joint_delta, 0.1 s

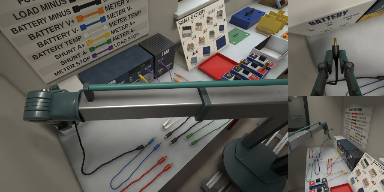R joints 35 95 274 274 -20 -87 70, 854 -653 180, -10 -36 -93, -97 26 1, 14. Torso joints 680. Base. Camera 789 -235 700, -33 -51 -80, -79 61 -6

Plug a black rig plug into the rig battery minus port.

R512470503503520575392486 B500500500
